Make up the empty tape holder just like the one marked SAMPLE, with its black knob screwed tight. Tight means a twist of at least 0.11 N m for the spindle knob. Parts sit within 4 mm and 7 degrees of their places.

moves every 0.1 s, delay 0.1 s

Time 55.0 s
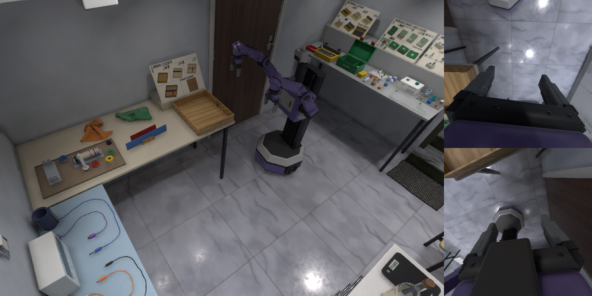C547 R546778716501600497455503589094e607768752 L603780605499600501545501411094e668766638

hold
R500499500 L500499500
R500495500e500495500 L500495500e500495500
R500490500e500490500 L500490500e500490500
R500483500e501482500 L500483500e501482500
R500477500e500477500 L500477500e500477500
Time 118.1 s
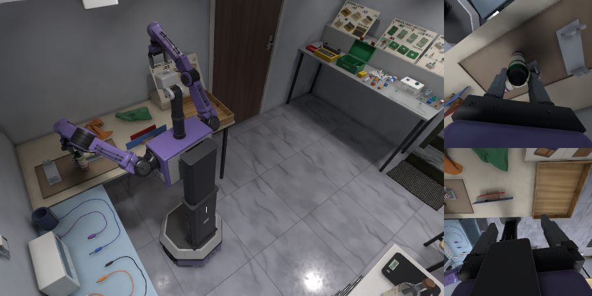C547 R415714623498600498570503571094e468705576 L299805508501600501401501485046e359712458

L500500499500421500500
L500499499500421500500
L500499500500422500500
L499499500500422500500
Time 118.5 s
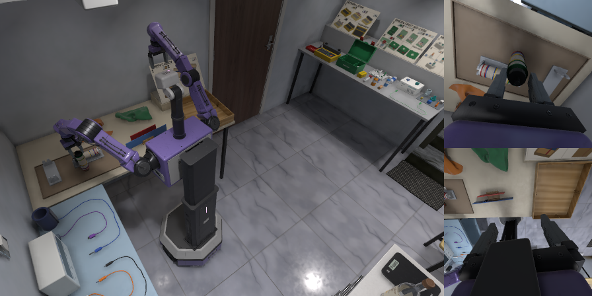C547 R415714623498600498570503571094e468705576 L299805506501600501444502417046e364709467

L499500500500422500500e513497530
L500500500500422500500
L500500500500422500500
L500499500500422500500
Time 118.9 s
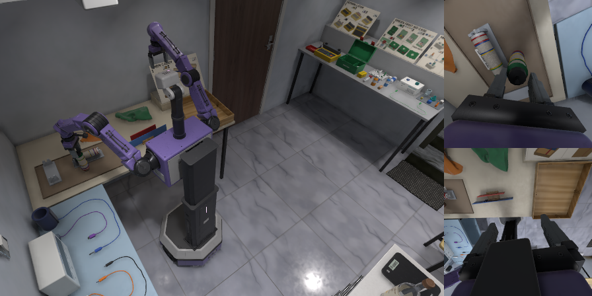C547 R415715623498600498570503571094e468705576 L300805506500600501523501403046e368708477

L500499500500422500500
L500499500500425500478
L500499500500445500500
L500500500500467500500
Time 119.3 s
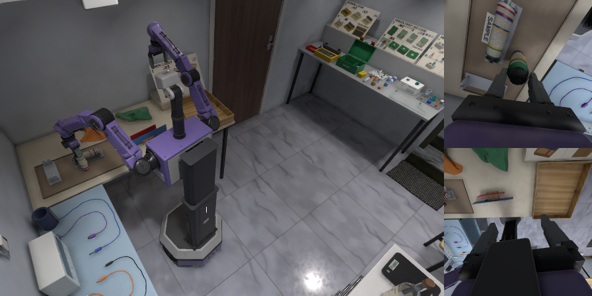C547 R415715623498600498570503571094e468705576 L301804506499600501587501450035e372709485

hold
L500500500500497500500
L499502499500511500500
L499504499500526500500
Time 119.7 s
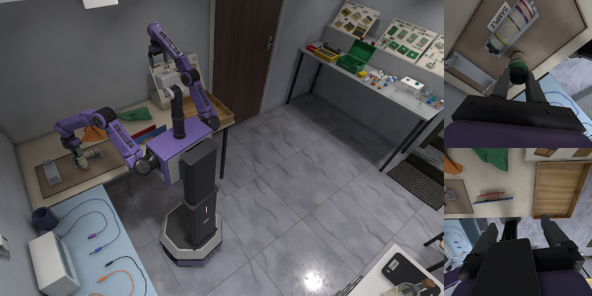C547 R415714623498600498570503571094e468705576 L301804506499600500594501467035e372709486

L499505500500545500500
L499505500500562500500
L499505500500574500500
L499505500500580500500
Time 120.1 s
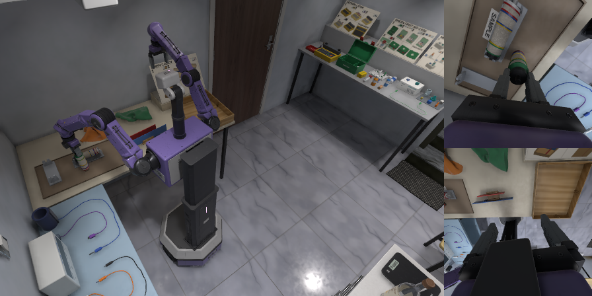C547 R415714623498600498570503571094e468705576 L301804506499600501570502429035e369709480

L499505500500582500500
L499505500500583500500
L500505500500583500500
L500505499500583500500
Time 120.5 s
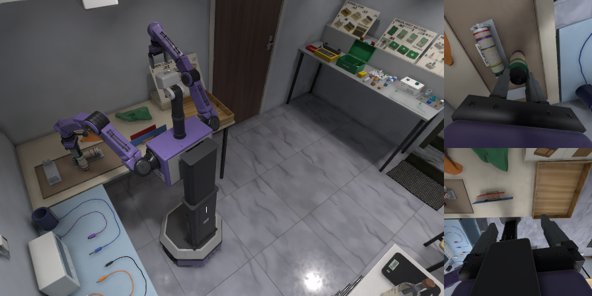C547 R415714623498600498570503571094e468705576 L299804506500600502493502400035e365709471

L500505499499583500500e482509465
L500505499499583500500
L500505498499583500500
L500505498499583500500
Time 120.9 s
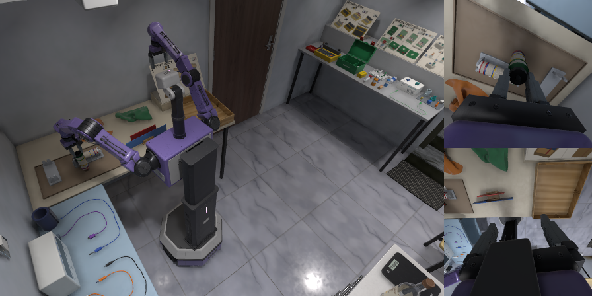C547 R415714623498600498570503571094e468705576 L299804507501600501419501441035e360711461

L500505497499583500500
L499505498499583500500
L499505498499583500500
L499505498499583500500e483525472
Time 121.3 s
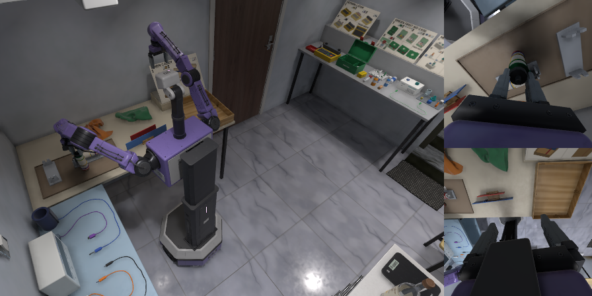C547 R415714623498600498570503571094e468705576 L300804508501600500403501523035e355716452

L499505498500583500500
L499505498500583500500
L499504498500583500500
L499504499500583500500
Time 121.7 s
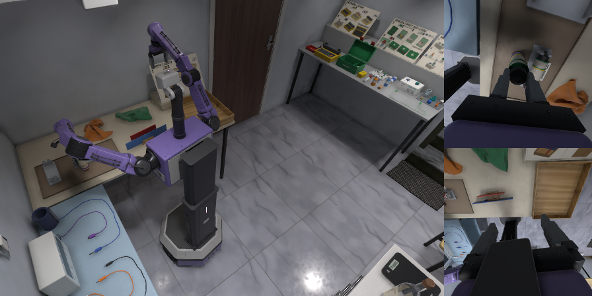C547 R415714623498600498570503571094e468704576 L301804508500600499454501589035e351723444

L499504499499583500500
L499504499499583500500e490526486
L499504499499583500500
L499504499500579500500
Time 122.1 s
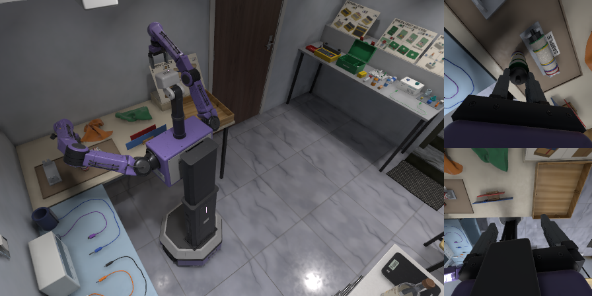C547 R415714623498600498570503571094e468705576 L302804508499600499538501593035e348730440

L498504499500559500500
hold
L499504499499516500500
hold
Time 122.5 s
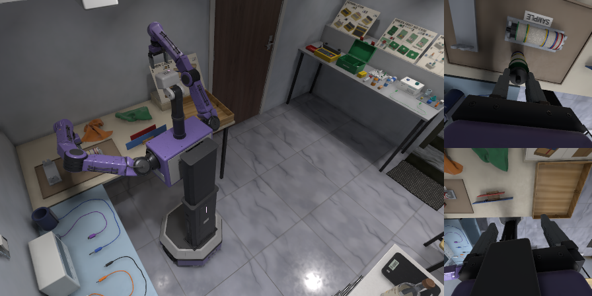C547 R415714623498600498570503571094e468705576 L302805507499600500583501556035e347734438

hold
hold
L499502499500501500514
L499500499500496500511
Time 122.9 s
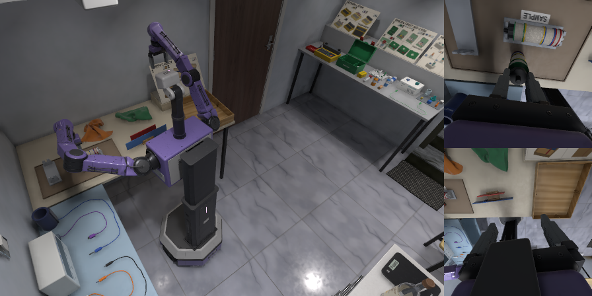C547 R415714623498600498570503571094e468705576 L302805507499600499585501553040e347734438

L499497500500476500500
L500496501500452500500
L501498501499432500500
L501500500500422500500e507481511
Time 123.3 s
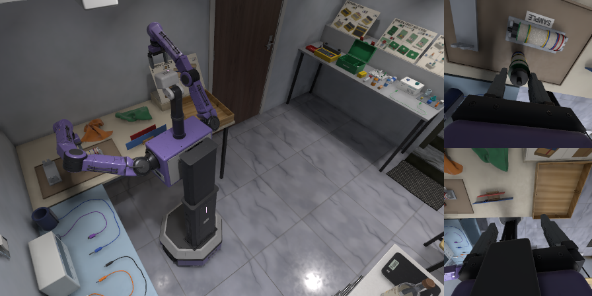C547 R415714623498600498570503571094e468705576 L301805507499600499568501574046e348731440

L500500500500418500500
L500501499500417500500
L500501500500416500500e510477516
L500500500499416500500
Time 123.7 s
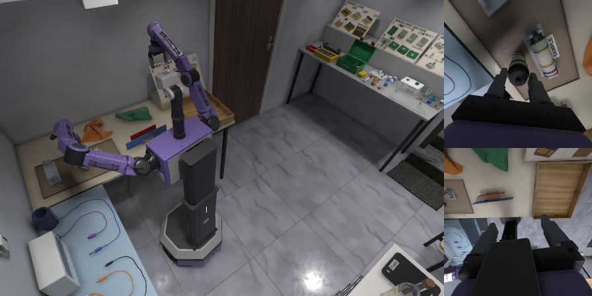C547 R415714623498600498570503571094e468705576 L301805508500600499489501599046e350725444

L500500500499416500500
L500499500500416500500
L499499500500416500500e514478524
L499499499500416500500
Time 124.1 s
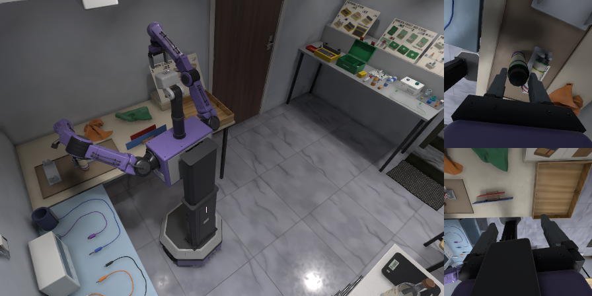C547 R415715623498600498570503571094e468705576 L300805508501600499416501554046e355717451

L499500499500416500500
L499500500500416500500
L500500500500416500500
L500499500500416500500
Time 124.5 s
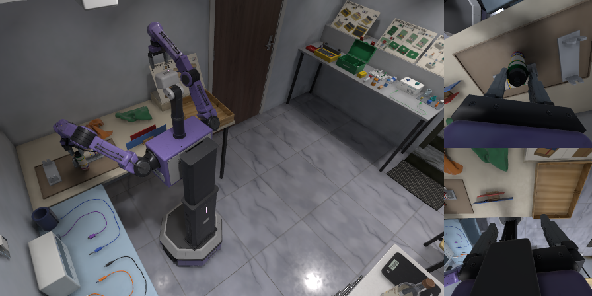C547 R415714623498600498570503571094e468705576 L299805507501600501405502469046e359711460

L500499500500417500500e516490532
L500499500500417500500
L500499501500417500500
L500499501500416500500
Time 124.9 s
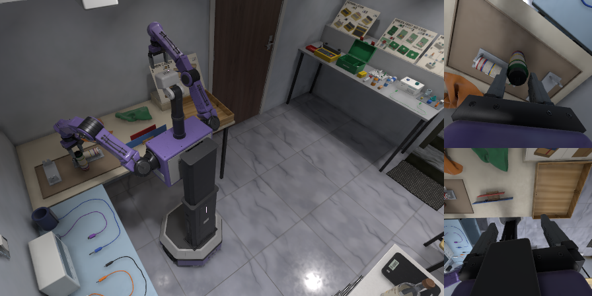C547 R415715623498600498570503571094e468705576 L300805506501600502463502407046e365709470

L500499501500416500500
L500499500500416500500
L499499500500416500500
L499500500500421500478
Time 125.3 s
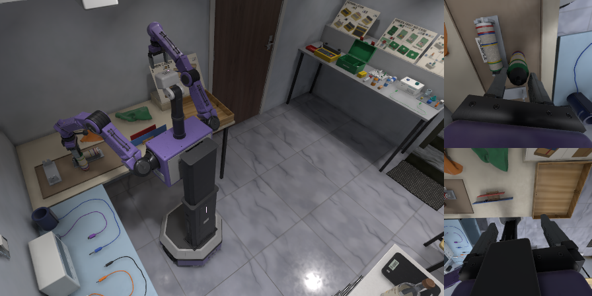C547 R415715623498600498570503571094e468705576 L300805506499600501549501413046e370708480

L499500500500441500500
L500500500500465500500
L500500500
L500500500500497500500
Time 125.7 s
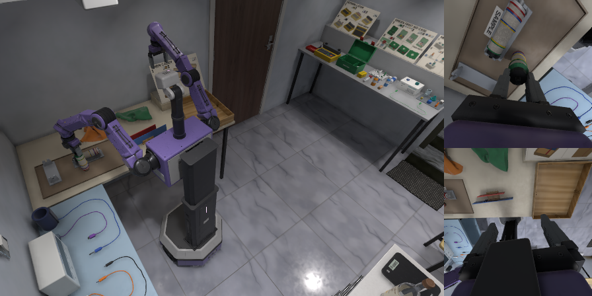C547 R415715623498600498570503571094e468705576 L301805506499600501590501457035e372710485

L500502500500511500500
L500504500500526500500
L500504500500545500500
L500504500500562500500
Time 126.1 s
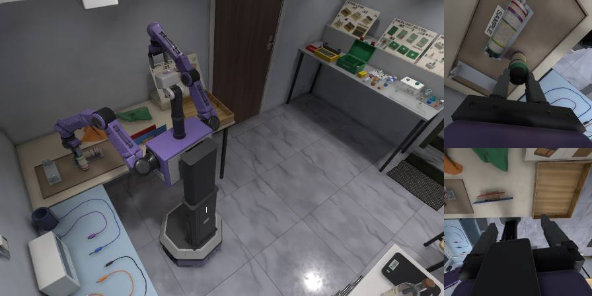C547 R415714623498600498570503571094e468705576 L301805506499600501584501446035e371709483

L500504500500574500500
L500504500500580500500
L500504499500582500500
L500504499499583500500e483503465
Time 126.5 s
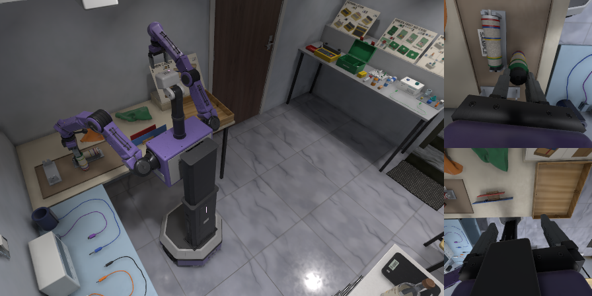C547 R415714623498600498570503571094e468705576 L300805506499600502526502403035e367708475

L500504499499583500500
L500504499499583500500
L500504499499583499500
L499504498499583499500
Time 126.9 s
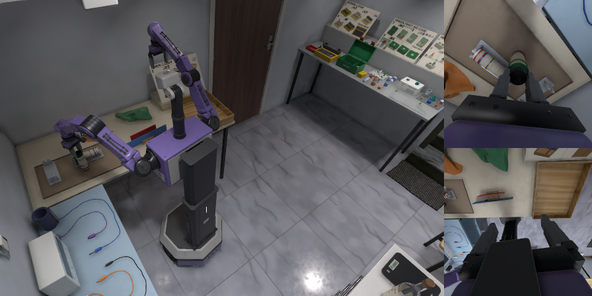C547 R415715623498600498570503571094e468705576 L299805507500600502443502418035e362710465

L499503498499583500500
L499503498500583500500
L499503498500583500500
L499503498500583500500e483521469
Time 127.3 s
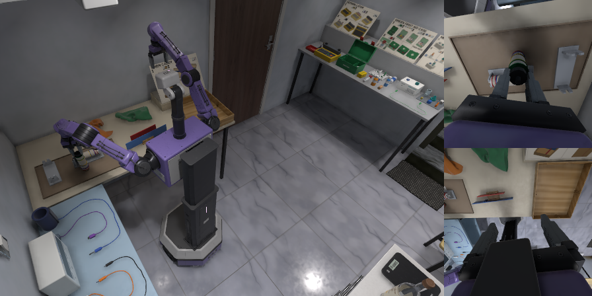C547 R415715623498600498570503571094e468705576 L300805508502600501401502490035e357714455

L499504499500583501500
L499504499500583501500
L499504499500583501500
L499504499500583500500
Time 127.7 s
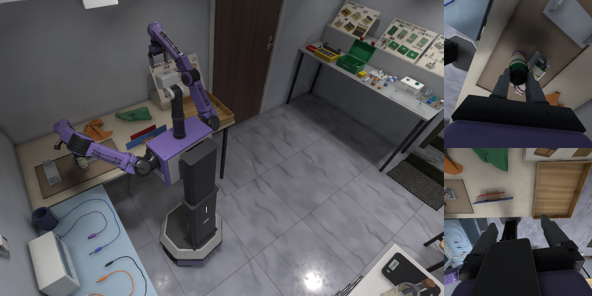C547 R415714623498600498570503571094e468704576 L300805508501600499428502569035e352720447

L499504499500583500500e488527479
L499504499500583500500
L498504498500583500500
L498504498500582500500
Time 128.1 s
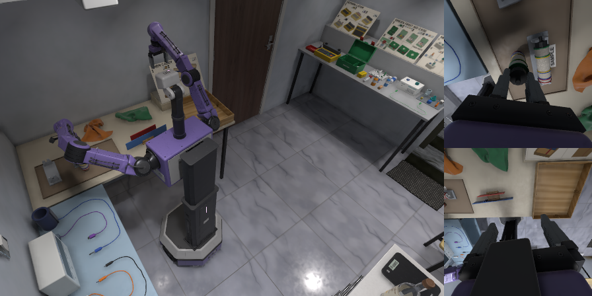C547 R415714623498600498570503571094e468705576 L301805508500600498506502600035e349728442

L498504499500582500500
L499504499500579500500
L499504499500559500500
L499504499500536500500
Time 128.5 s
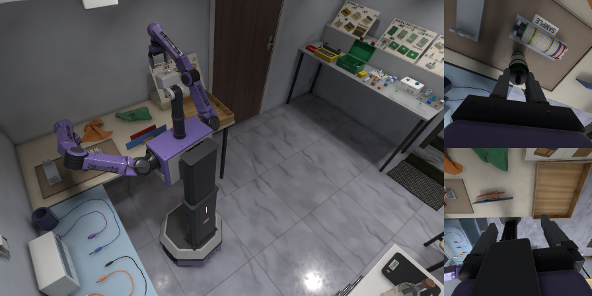C547 R415714623498600498570503571094e468705576 L302805507499600499578502562035e347733439

hold
hold
hold
hold
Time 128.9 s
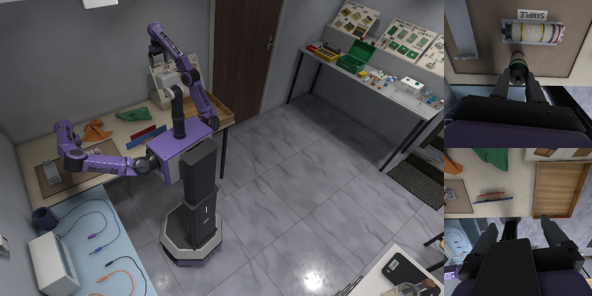C547 R415714623498600498570503571094e468705576 L302805507499600499589501545035e347734438

L499502499500500500514
L499500499500496500512
L498499500500477500500e501497501
L499497501500455500500
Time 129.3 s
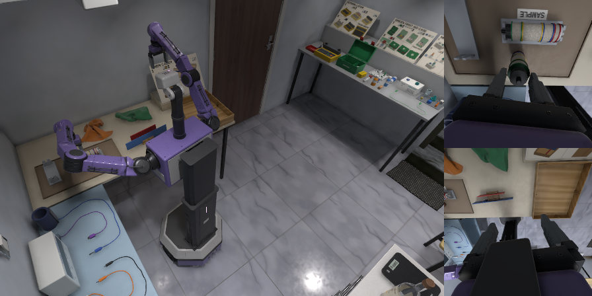C547 R415715623498600498570503571094e468705576 L301805507499600499589501546047e347734438

L500498501500436500500
L501499501500427500500
L501500500500423500500
L500500500500422500500e508480511
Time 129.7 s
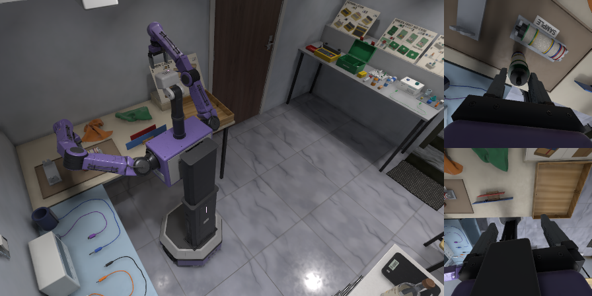C547 R415714623498600498570503571094e468705576 L301805508500600499545501589047e348729441

L500500500500421500500
L500500500500421500500
L501500500500421500500
L501500500499421500500e511478520
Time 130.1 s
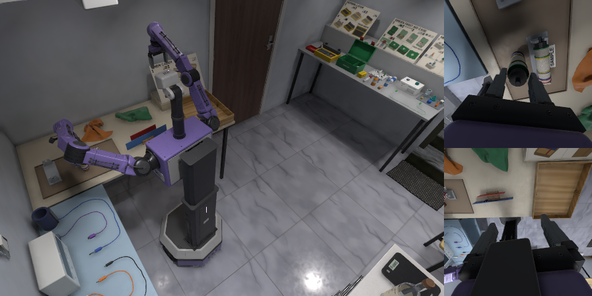C547 R415714623498600498570503571094e468705576 L301805508501600499464501593047e351723445

L500499500499421500500
L500499500500421500500
L499499500500421500500
L500499499500422500500
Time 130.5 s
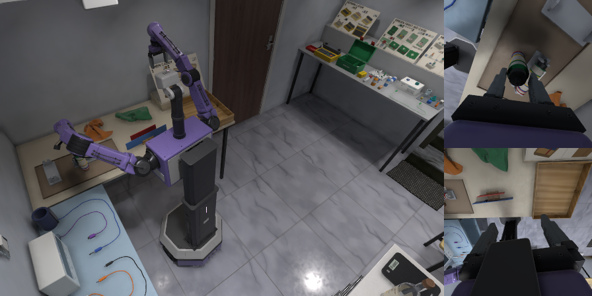C547 R415714623498600498570503571094e469704576 L300805508501600500407501536047e355716452

L500499499500422500500
L500499499500422500500
L500499500500421500500
L500499500500421500500e515490530
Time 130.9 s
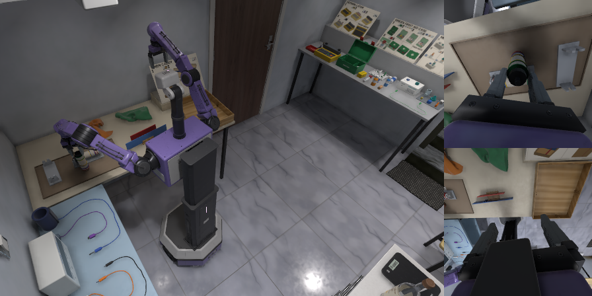C547 R415714623498600498570503571094e469704576 L299805507501600501410501456047e360710461

L500500500500421500500
L500500500500421500500
L500500500500422500500
L500500500500422500500
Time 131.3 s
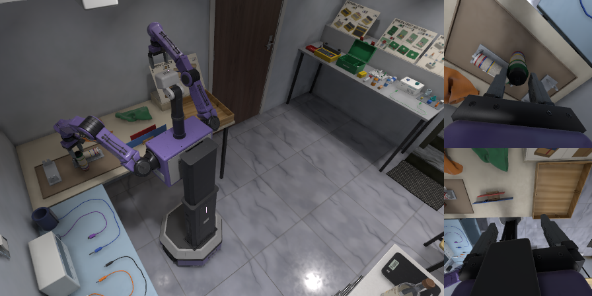C547 R415715623498600498570503571094e468705576 L300805506501600501473501404047e365708471

L500500500500422500500
L499500501500421500500
L499500501500421500500
L499500500500425500478
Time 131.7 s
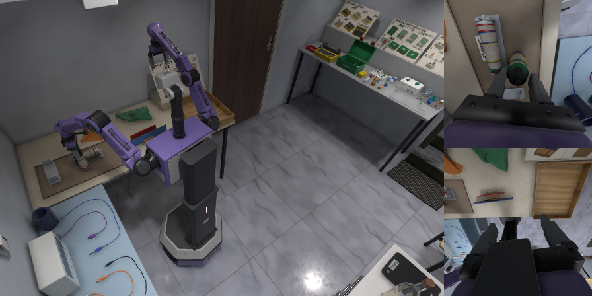C547 R415715623498600498570503571094e468705576 L301805506500600501552501415047e369709480

L499499500500444500500
hold
hold
L500500500500497501500
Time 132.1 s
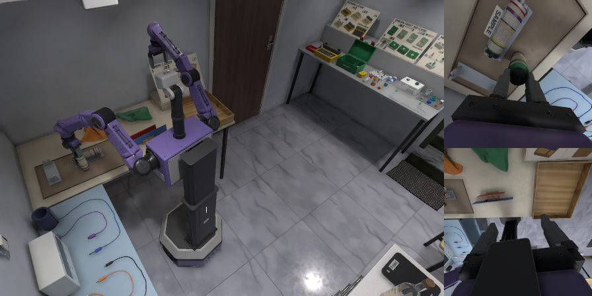C547 R415715623498600498570503571094e468705576 L301805506499600501590501457034e371710485

L500501500500511501500
L501503500500525501500
L500503499500546500500
L500503499500562500500
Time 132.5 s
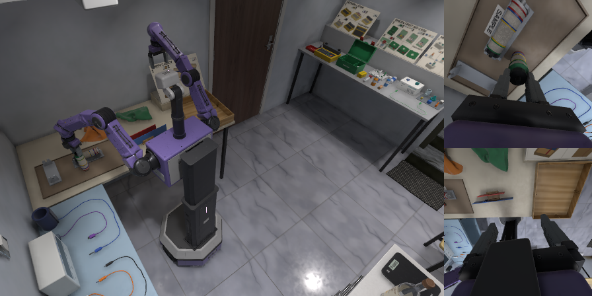C547 R415714623498600498570503571094e468705576 L301805506499600501584502447034e371709483

L499504499500574500500
L499504500500579500500
L499504500500582500500
L499504500500583500500
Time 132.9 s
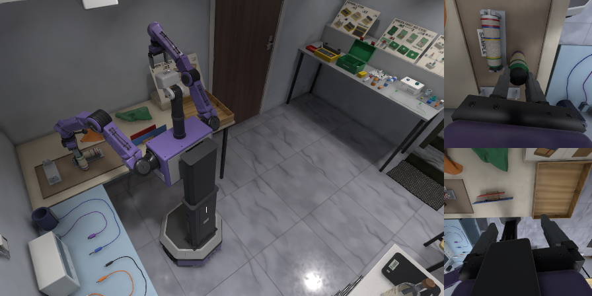C547 R415714623498600498570503571094e468705576 L300805506499600502526502403034e367708475

L499504500500583500500e482506465
L500504499500583500500
L500504499500583500500
L500505499500583500500
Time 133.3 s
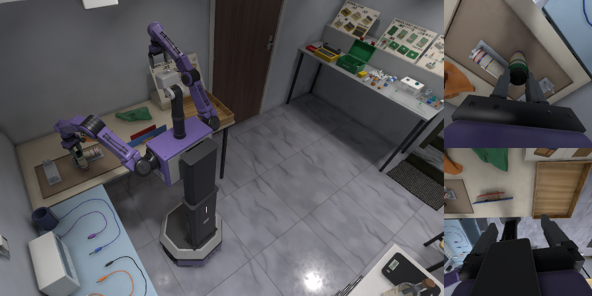C547 R415715623498600498570503571094e468705576 L299805507501600502443502418034e362710465

L500505499499583500500
L500505499499582500500
L500505499499582500500e483520468
L500504499500583500500
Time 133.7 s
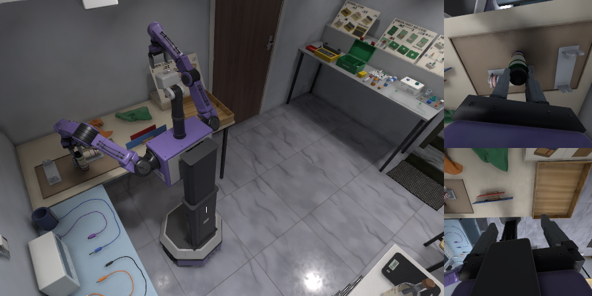C547 R415714623498600498570503571094e468705576 L300805508501600500401501489034e357714456

L499504498500583500500
L499504498500583500500
L499504499500583500500
L499504499500583500500
